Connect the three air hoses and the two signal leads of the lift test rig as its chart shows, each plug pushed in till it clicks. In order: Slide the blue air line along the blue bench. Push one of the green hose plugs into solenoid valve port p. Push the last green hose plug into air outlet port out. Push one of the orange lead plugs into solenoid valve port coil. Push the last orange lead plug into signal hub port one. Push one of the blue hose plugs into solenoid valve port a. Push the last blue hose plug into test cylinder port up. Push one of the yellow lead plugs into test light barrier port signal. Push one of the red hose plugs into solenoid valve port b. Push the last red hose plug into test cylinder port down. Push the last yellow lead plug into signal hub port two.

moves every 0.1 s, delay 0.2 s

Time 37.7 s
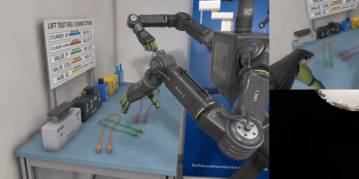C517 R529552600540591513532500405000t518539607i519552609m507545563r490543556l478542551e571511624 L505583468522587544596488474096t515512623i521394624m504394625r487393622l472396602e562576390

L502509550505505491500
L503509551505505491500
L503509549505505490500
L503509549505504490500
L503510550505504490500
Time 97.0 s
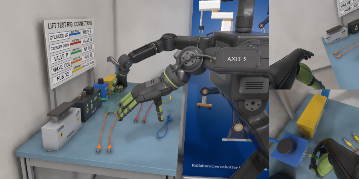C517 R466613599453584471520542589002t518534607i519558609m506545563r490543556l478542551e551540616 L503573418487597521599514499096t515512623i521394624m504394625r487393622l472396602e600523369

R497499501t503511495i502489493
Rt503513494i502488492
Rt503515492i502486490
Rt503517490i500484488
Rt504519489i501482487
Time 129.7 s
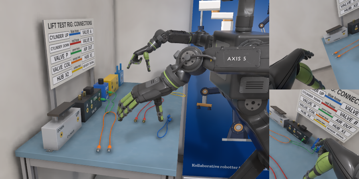C517 R505573590486597479401486501072t515488623i516606624m506544574r490540566l479539559e603537636 L503573418487597521599514499096t515512623i521394624m504394625r487393622l472396602e600523369

hold
R502500501
hold
hold
hold
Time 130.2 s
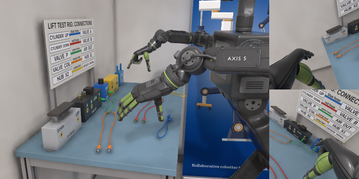C517 R506573590486597479401486501072t515488623i516606624m506544574r490540566l479539559e604537636 L503573418487597521599514499096t515512623i521394624m504394625r487393622l472396602e600523369

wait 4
R499499500501500501500
R497498500502499502500
R494496499504497504500
R490494498506496507500
R486492497508494509500
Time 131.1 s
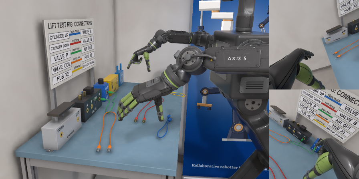C517 R505573590485597481401484500072t515488623i516606624m506544574r490540566l479539559e603537636 L503573418487597521599514499096t515512623i521394624m504394625r487393622l472396602e600523369

R483489496510493511500
R481487495511491513500
R479485492513490515500
R477482489515488517500
R476479485517486519500
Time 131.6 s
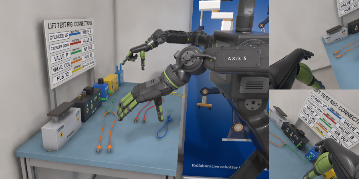C517 R496568589470595493406469485072t515488623i516606624m506544574r490540566l479539559e599537636 L503573418487597521599514499096t515512623i521394624m504394625r487393622l472396602e600523369

R475476481519485521500
R477474476520484523500
R478472470521482525500
R481471464523480526500
R485471459524479527500
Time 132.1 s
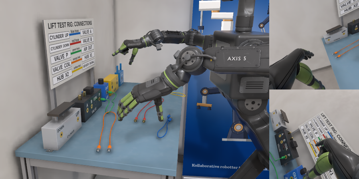C517 R480555579434574511434449445072t515488623i516606624m506544574r490540566l479539559e586536634 L503573418487597521599514499096t515512623i521394624m504394625r487393622l472396602e600523369

R490471453525478529500
R496473449525478530500
R503475445526477532500
R509479442527476533500
R515484440527476534500
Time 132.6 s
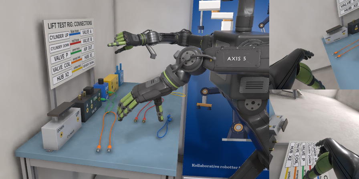C517 R473538554404526501489465407072t515488623i516606624m506544574r490540566l479539559e573537630 L503573418487597521599514499096t515512623i521394624m504394625r487393622l472396602e600523369

R520490440527476535500
R524496442527476536500
R527502445527477537500e474507482 Le500501500
R527508448528478539500e474507481
R525514452528479541500e474509479
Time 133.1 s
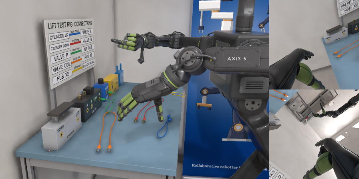C517 R481531523410478463534518408072t515488623i516606624m506544574r490540566l479539559e561539624 L503573418487597521599514499096t515512623i521394624m504394625r487393622l472396602e600523369

R522519456529480544500e474505477
R517524461529481546500e474504474
R513528464529481547500e476503475
R510531468528481546500e477503473
R507533472528481545500e478500472
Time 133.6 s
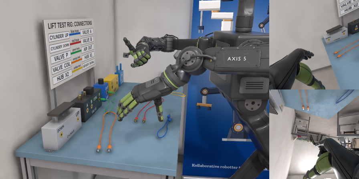C517 R495541493469460414514588454072t515488623i516606624m506544574r490540566l479539559e544543610 L503573418487597521599514499096t515512623i521394624m504394625r487393622l472396602e600523369

R503535477527481542500e480500472
R500534481527481541500e482501472
R496531485526483539500e484501472
R493530488525484536500e486502473
R491526490524485533500e487500473
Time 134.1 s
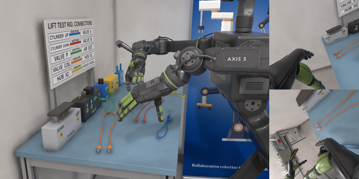C517 R499559480517500401454589492072t515488623i516606624m506544574r490540566l479539559e536544598 L503573418487597521599514499096t515512623i521394624m504394625r487393622l472396602e600523369

R489523493523486531500e489500475
R487520495522487529500e490500475
R486515496521488525500e492500478
R486511498519490523500e493502478
R487507498517492520500e495502482
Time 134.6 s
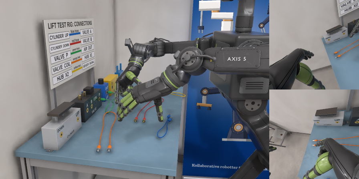C517 R492577475525560424409542503072t515488623i516606624m506544574r490540566l479539559e529545582 L503573418487597521599514499096t515512623i521394624m504394625r487393622l472396602e600523369

R489506499515493517500e495500482
R490504499513494515500e496499485
R491502500512495513500e497500487
R493500501509497510500e498501490
R496500501507498508500e498500491
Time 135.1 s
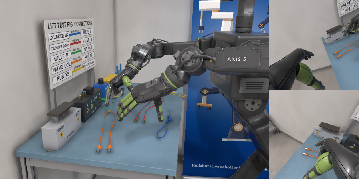C517 R485582475512584447401512497072t515488623i516606624m506544574r490540566l479539559e527545576 L503573418487597521599514499096t515512623i521394624m504394625r487393622l472396602e600523369

R497499501504498505500e499500495
R499498500502499503500
hold
hold
hold
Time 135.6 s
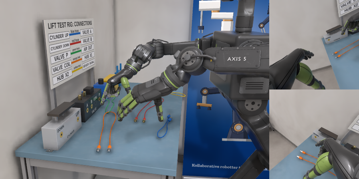C517 R482582475503591458400500493072t515488623i516606624m506544574r490540566l479539559e526545572 L503573418487597521599514499096t515512623i521394624m504394625r487393622l472396602e600523369

hold
hold
R501498502
hold
hold
R502499501
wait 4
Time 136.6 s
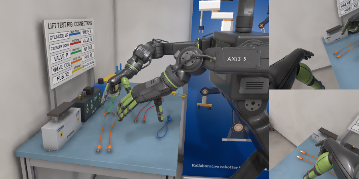C517 R482582475503591458400500493072t515488623i516606624m506544574r490540566l479539559e526545572 L503573418487597521599514499096t515512623i521394624m504394625r487393622l472396602e600523369

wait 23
R498507499t500506502i500488502
R495517496t500511501i500482498
R492528492t500511501
R488535489t500511499i500487487
R488540487t500509495i501488485
R490541487t500511488i501489487
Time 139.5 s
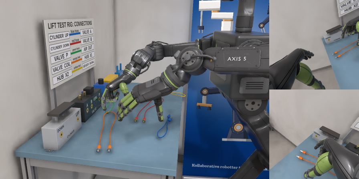C517 R480589473503591458400500493053t515498625i516588623m506544574r490540566l479539559e526548570 L503573418487597521599514499096t515512623i521394624m504394625r487393622l472396602e600523369

R493538486t500512483i501491494
R496535486t501510487i501491499
R500528488t501512492
R502520491t501511498i500495500
R501509496t501510500
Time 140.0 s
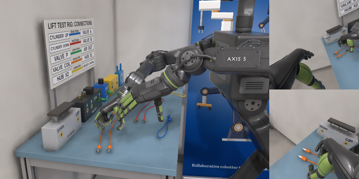C517 R474611465503591458400500493027t516515609i517572608m506544574r490540566l479539559e527559559 L503573418487597521599514499096t515512623i521394624m504394625r487393622l472396602e600523369

R501503500t500501499i501496498m500500499r500500499
Rt500498500i500497500m499500500r500500501
Rt500500499r500500501
R501498501t501503500
Rt500504500
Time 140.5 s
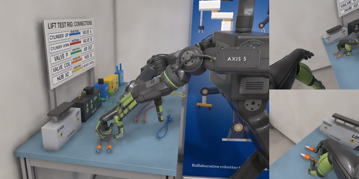C517 R475617463503591458400500493015t517524606i518565607m506543574r490540566l479539559e528562556 L503573418487597521599514499096t515512623i521394624m504394625r487393622l472396602e600523369

R501499500t500502500i500497499m501500500r500500499
R502503495500503500500t500502500i500500499
R503508490500506500500t501504498i501496498m500500499l500500499
R503512487500507500500t500501500i500501500m500501500l501500500
R502515488500507500500
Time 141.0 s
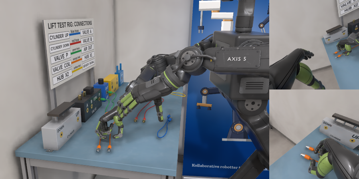C517 R475618461502591458400500496010t517528606i518564607m507543574r490540566l479539559e529564552 L503573418487597521599514499096t515512623i521394624m504394625r487393622l472396602e600523369

R502516493m500500501l500500501
R501513498
R501508501
R501503501500501500500
hold
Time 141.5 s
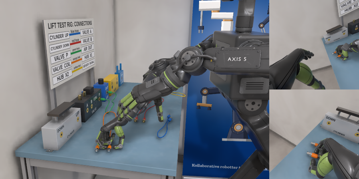C517 R475625457498591458400500504009t518530606i518564607m506544574r490540566l479539560e531567546 L503573418487597521599514499096t515512623i521394624m504394625r487393622l472396602e600523369

Ri499501501
Rt500504501i500496501
hold
hold
Rt499503500i500496500
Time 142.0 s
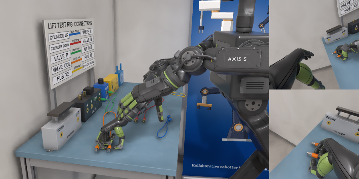C517 R475625457498591458400500504009t518530606i518564607m506543574r490540566l478539560e531567546 L503573418487597521599514499096t515512623i521394624m504394625r487393622l472396602e600523369

Ri500496500
Rt499500500i500500501
Rt500500499i501498499m500500499l500500499
R502498502t500503498i501495498m500500497r500500497l501500497
R502492502t500504498
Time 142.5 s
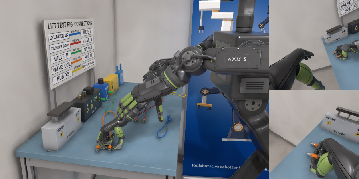C517 R475625456498591458400500505003t518534606i518560607m506543574r490540566l478539560e531567546 L503573418487597521599514499096t515512623i521394624m504394625r487393622l472396602e600523369

R501485501t500504499m500500497r500500497
R501483501t500502500i500498500m500500497r500500497l501500497
R502484501t500501500m500500497
R502486501m500500497r500501498l500501498
R501490501
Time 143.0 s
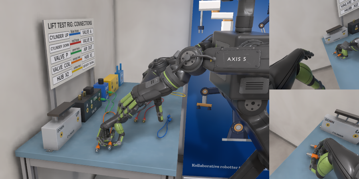C517 R475620457498591458400500505002t518534606i518559608m506543570r490540562l479539556e529564547 L503573418487597521599514499096t515512623i521394624m504394625r487393622l472396602e600523369

hold
hold
hold
Rt500504498i501495497
R502498501t500507497i501492496m500501499r499501499l500500499
R501494505500503500500t501509496i502491495m500501498r500501498l500501498
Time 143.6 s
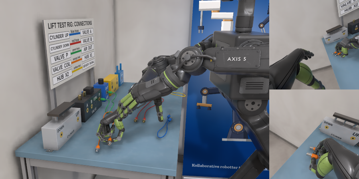C517 R475617457498591458400500505002t518534606i518559608m506543567r490541560l479540554e529563548 L503573418487597521599514499096t515512623i521394624m504394625r487393622l472396602e600523369

R500489511500507500500t501510496m500500497
R499483518500511500500i502491496m500500497r500501498l500501498
R499479523500515499500m500501498r500501498
R500479527500517499500t501510495i501490495e498496510
R500482529500518499500t501513493i501488493m500501499r499501498
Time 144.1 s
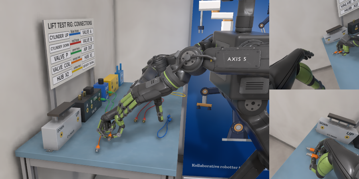C517 R475612462493591458401500517001t518535606i519558608m506544564r490542558l478541552e528561552 L503573418487597521599514499096t515512623i521394624m504394625r487393622l472396602e600523369

R499488531500518499500t502515492i502487492
R498491534500518499500t502516491i503485491l500500499
R499495535500518499500t503518489i504483489e498493513
R499498536500518499500t503520488i504482488e498491514
R499499536500518499500e499494513
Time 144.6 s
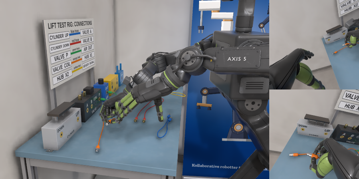C517 R474605476483591462411502545001t518535606i519557608m506545563r489543556l478541551e527560558 L503573418487597521599514499096t515512623i521394624m504394625r487393622l472396602e600523369

R499499536500518499500t502518489i504483489e501499513
R499499537500518499500t502519488e501498513
R499499536500517499500t502517490i504484490e499491512
R499499536500518499500t501516491i503485491e499491511
R499499536499518499500t502517490i504484490e500493512
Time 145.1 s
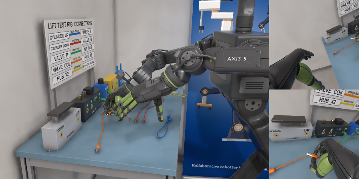C517 R472605498471591469433504574001t518535606i518557608m506545563r489543556l478541551e527556567 L503573418487597521599514499096t515512623i521394624m504394625r487393622l472396602e600523369

R498499536499518500500t501513493i502488493m500500499l500501500e500490512
R497499536500518500500t501510495i502490495r500501499e500491510
R498499536500518499500t501509495i502491495e500489510
R498499537499518499500i500491495e501491512
R498499537499518499500m500500501
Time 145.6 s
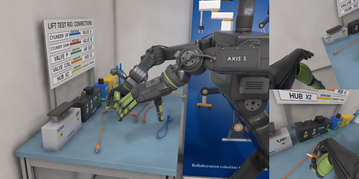C517 R470605517463591479461505592001t518535606i520557608m506545562r489543555l477542551e527551574 L503573418487597521599514499096t515512623i521394624m504394625r487393622l472396602e600523369

R499501535500517499500e502495510
R499504534500518500500e501493507
R499506533499518500500
R498509533499518500500
R497512532499517500500
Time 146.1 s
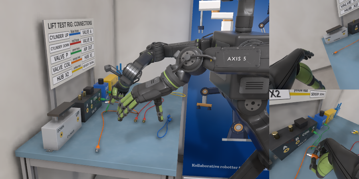C517 R469606536459591491494507600002t518535606i518557608m506545563r490544555l477542551e528549580 L503573418487597521599514499096t515512623i521394624m504394625r487393622l472396602e600523369

R490513528500516500500
R483511522500514500500
R479508514499510500500t501510495r500500501
R481505508499506500500t501513493i502488493
R489501504500503500500t502515492i503486492
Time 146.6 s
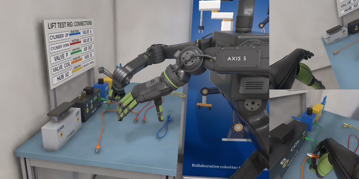C517 R463613551458591502523508597002t518535606i518557608m506545563r490544555l477542551e528552577 L503573418487597521599514499096t515512623i521394624m504394625r487393622l472396602e600523369

Ri503487492
Rt501510495i502491495m500500499r500500499
R501499501
hold
hold
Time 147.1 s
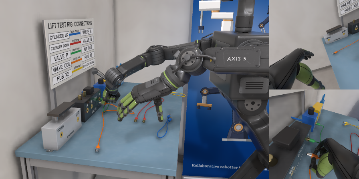C517 R459614552459591503526508596001t518535606i518557608m506545563r490543556l477542551e528553574 L503573418487597521599514499096t515512623i521394624m504394625r487393622l472396602e600523369

R497499502
R494499503500499499500
R493499503
R494499502499499499500
R495499502
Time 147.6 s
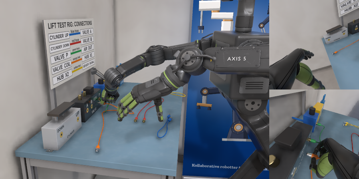C517 R457614553459591503526508596002t518535606i519557608m506545562r490543555l477542551e527553573 L503573418487597521599514499096t515512623i521394624m504394625r487393622l472396602e600523369

R496499502
R497499502
R497499502
Rt501511494i501489494m500500501
Rt502513493i502487493
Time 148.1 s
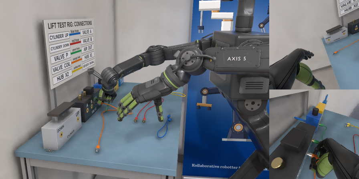C517 R454614553460592502525509596002t517535606i519557608m506545562r490543555l477542551e527552571 L503573418487597521599514499096t515512623i521394624m504394625r487393622l472396602e600523369

Rt502515492i503486492
Rt503517490i504484490
R499499501t503520488i504482488
R498499502t503521487i504481487
R496499502
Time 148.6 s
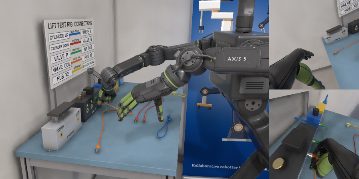C517 R454614553460592502525509596001t517535606i518557608m506545563r490543555l477542551e527552571 L503573418487597521599514499096t515512623i521394624m504394625r487393622l472396602e600523369

R494499502
R493499503
R492499503
R492499503
hold
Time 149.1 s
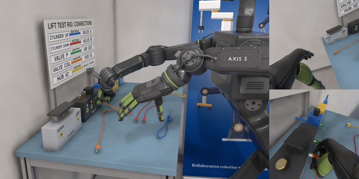C517 R452614553460592502525509596001t516536606i519558608m506545563r490543555l477542551e527552569 L503573418487597521599514499096t515512623i521394624m504394625r487393622l472396602e600523369

hold
R497499503
R499499502t505519488
R501499501
R503499501
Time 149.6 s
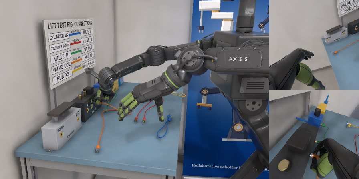C517 R452614554460592502525509596001t515536606i519558608m506545563r490543555l477542551e526552568 L504573418487597521599514499096t515512623i521394624m504394625r487393622l472396602e600523369

R503499501
hold
Rt504516491i503484490m500500499
Rt503512494i502488493l501500499
Rt503509496i502490495
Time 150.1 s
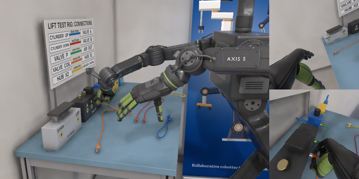C517 R452614554460592502525509596001t517535606i519557608m506545563r490543555l477542551e526552569 L503573418487597521599514499096t515512623i521394624m504394625r487393622l472396602e600523369

Rl501500500
Rt501505498i501495498
Rt499500500i499499500l500500501
Rt499498500i498502500
Rt500496500i499504500
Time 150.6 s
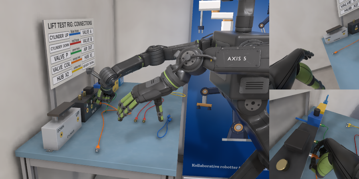C517 R452614554460592502525509596002t518534607i520558608m506545562r490543555l478542550e527552569 L503573418487597521599514499096t515512623i521394624m504394625r487393622l472396602e600523369

Rt500494500i499508499m500499503r500499502l500499501
Rt500493500i499508499m500498507r500498506l501498505
Rt500498500i499504500m500498508r500498504l501499503
Rm500499507r500498507l501498505
Ri500499500m500500505l500500503
